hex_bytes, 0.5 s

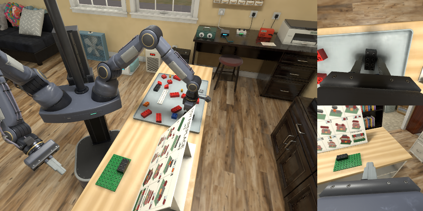R -371 637 340, 74 53 -41, -49 0 -87, 0. L 184 738 755, 0 100 0, -44 0 -90, 43. Base. Camera 765, 0 66 75, 100 0 0

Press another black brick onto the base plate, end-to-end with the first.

800800800800800800FC97FD7FF8058007F8800FF2800800800
